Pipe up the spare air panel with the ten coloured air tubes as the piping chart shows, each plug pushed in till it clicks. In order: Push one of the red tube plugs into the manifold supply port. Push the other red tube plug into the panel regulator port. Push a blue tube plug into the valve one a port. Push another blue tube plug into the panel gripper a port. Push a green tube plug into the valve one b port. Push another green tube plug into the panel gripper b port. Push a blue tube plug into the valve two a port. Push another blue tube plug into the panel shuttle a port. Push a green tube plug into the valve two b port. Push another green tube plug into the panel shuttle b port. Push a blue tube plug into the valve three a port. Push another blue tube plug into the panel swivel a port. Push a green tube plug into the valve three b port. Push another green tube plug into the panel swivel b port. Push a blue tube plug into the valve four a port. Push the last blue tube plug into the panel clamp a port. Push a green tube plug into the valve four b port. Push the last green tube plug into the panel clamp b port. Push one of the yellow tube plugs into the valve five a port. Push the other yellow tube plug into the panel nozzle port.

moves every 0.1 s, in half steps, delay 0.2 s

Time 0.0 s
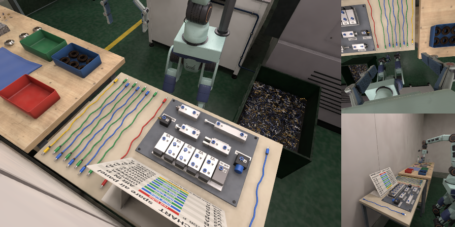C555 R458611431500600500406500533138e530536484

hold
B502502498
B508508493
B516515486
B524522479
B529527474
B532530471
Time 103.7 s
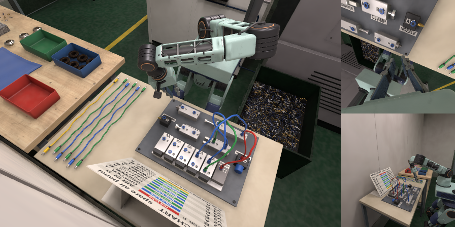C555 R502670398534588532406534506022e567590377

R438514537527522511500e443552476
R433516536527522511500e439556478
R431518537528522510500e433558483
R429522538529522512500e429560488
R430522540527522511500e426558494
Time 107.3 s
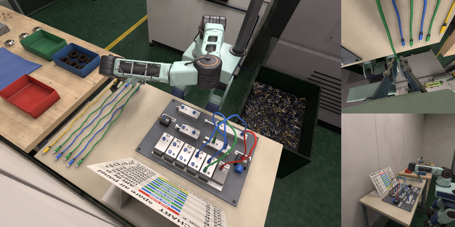C555 R467674425527583549413500549011e536604372

R497392492473500513500e522414529
R493392486475500512500e518420534
R487392480477500513500e513426537
R482392476479500512500e509434538
R480396475479500512500e503440537
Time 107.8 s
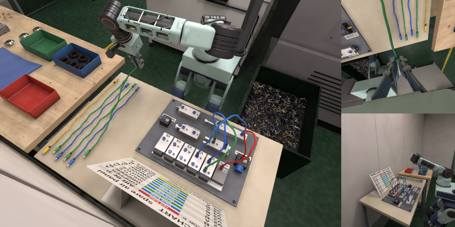C555 R466644422514595526413500549011e542581381

R480396470476500511500e502440542
R480394467476500511500e510424558
R483396468477500513500e515424565
R487404470477500513500e518428570
R488416472481500511500e511444560
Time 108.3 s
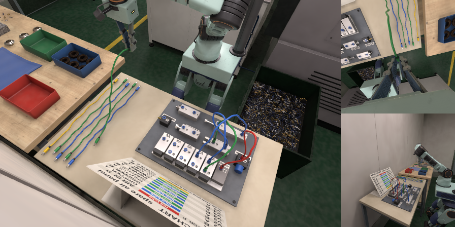C555 R461615415503600506413500549011e544563394

R488434479484500508500e505460547
R491464487e502476528
hold
hold
hold
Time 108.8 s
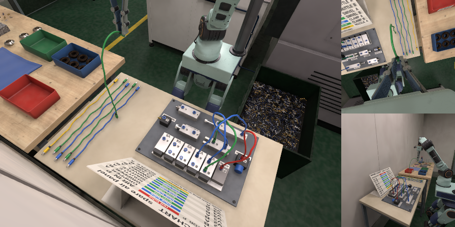C555 R458598409496600493413500549011e546553404

hold
R475512512498498501500
R455526526497496499500
R473546525490488499500e478492515
R515558512484478501500e521486517
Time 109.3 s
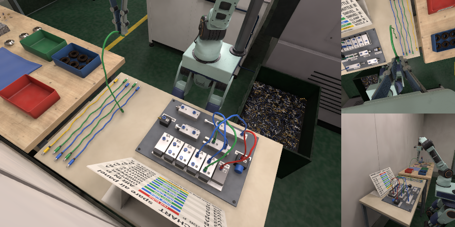C555 R455600411496600492412500548011e541553406

R564556491481472501500e558482519
R587548475483470500500e579484517
R598546470484470498500e582490515
R599546472483472497500e575496515
R597548468482472495500e568500515
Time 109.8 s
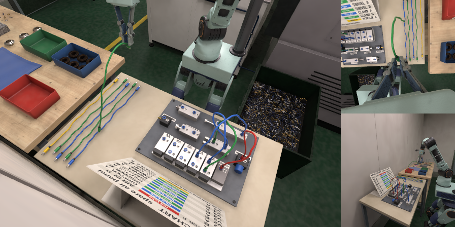C555 R466614409500597477404506527011e556549410

R591550460482470495500e558502514
R581554445483470497500
R571556433482470498500
R555556420481470496500
R537556412481472496500
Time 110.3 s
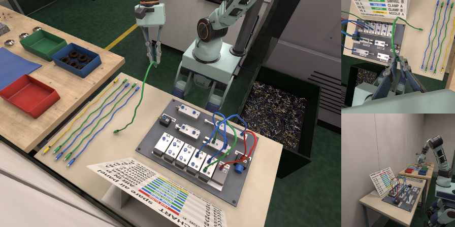C555 R491628397510592463401510499011e572550414

R520556404482474498500e465488505
R511554401483476500500e453496488
R503554401484476501500e445508472
R499554402483478500500e445522455
R498554400483478500500e448536441
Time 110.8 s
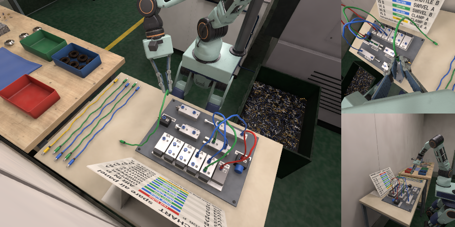C555 R499643372524585453405511472011e562548413

R501552398483478500500e454544435
R511550401483476500500e463548438
R523550405483476500500e472548444
R547542415483478500500e491536462
R568532425483478500500e509524474
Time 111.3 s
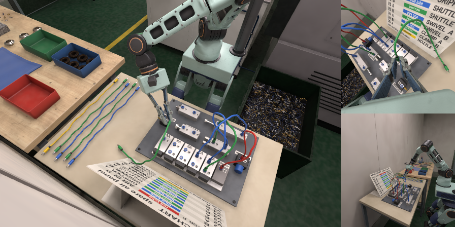C555 R501658346536578449414506449011e551560396

R576526434486482500500e519518482
R574526438490486499500e525518483
R560532445494492499500e522522483
R544536451e518526480
R523536470e509524482
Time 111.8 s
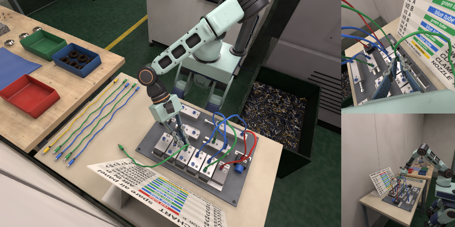C555 R521667325546571447424500435011e555566390

R510528486
R502516499
hold
hold
hold
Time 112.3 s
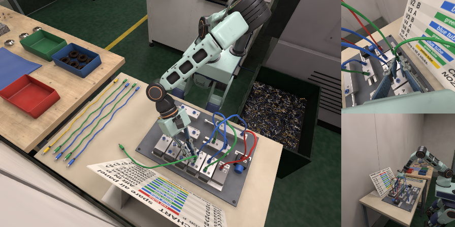C555 R524673321546571447424500435011e556570387

R496508501498500497500
R493516500497500495500
R493524500
R498528501
R499532503
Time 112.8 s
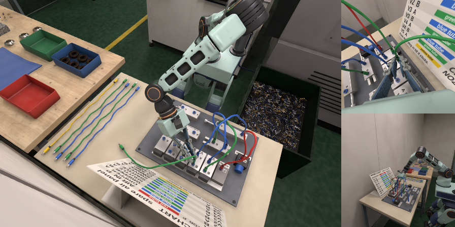C555 R523676321548569446424501435011e553572385

R499534503
R499530503
R498520501
R498508501e511504498
R498498501
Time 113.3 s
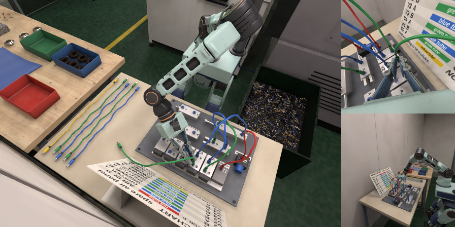C555 R523679321549567444424500435011e552575384

R498494501
hold
hold
R497496502500500500515
R497496502499500498511
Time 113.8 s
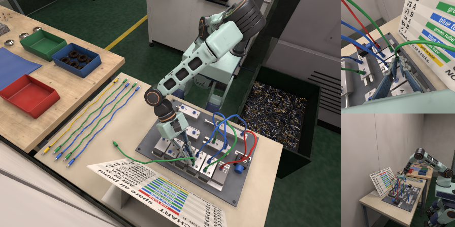C555 R523679321548569446424501435011e554574384

hold
R503500501500500500500
R503500501
hold
hold
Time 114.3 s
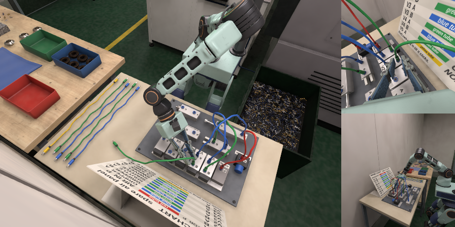C555 R523678321548569445424501435022e553574384

R487480513
R471460529501500502500
R450454534508500509500e496474519
R438458530517498515500e505482514
R432468521523498520500e507492507
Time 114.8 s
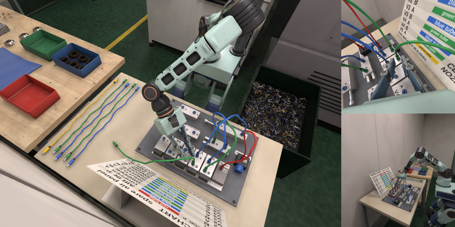C555 R519673325547570446424500435022e552569388

R429478516526498524500e509502499
R430486514527498525500e508514490
R429488512527498525500e506520484
R427492513528498527500e501528480
R427498513528498527500e496534476
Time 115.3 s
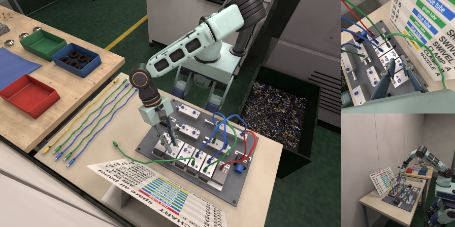C555 R498666331529590467425500434022e554571387

R426504511527498525500e492540474
R424506513527498525500e488542472
R421512515527500525500e485546471
R424514515527500525500e484550472
R424516515527498525500e483554475
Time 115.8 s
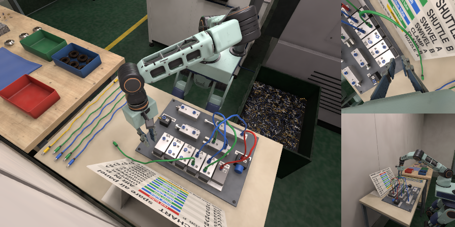C555 R477667335507599492426500432022e551581380

R424518515525498526500e479556476
R419526516525498526500e474560476
R419534516525498527500e470566477
R424542515523498523500e471568481
R438544513520498518500
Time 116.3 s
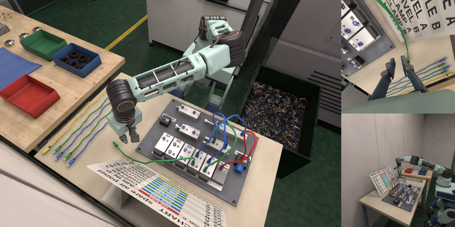C555 R458672339486598515427500431022e543598373

R457544512513498513500
R475542510506500508500
R492524506
hold
hold
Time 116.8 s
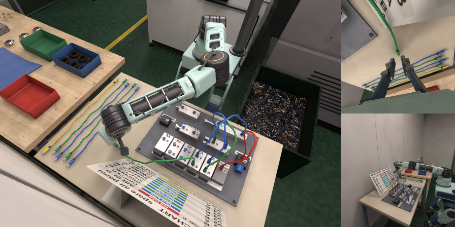C555 R445684343474593527428500431022e539609371

hold
R499520498501502502500
R499540498501506502500
R498546501501506502500
R497534502
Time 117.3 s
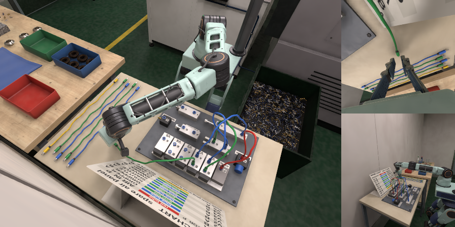C555 R445688343474592528427500432022e538611371

R498518504e498516497
R498506501
hold
R500500500500500500478
R500500500
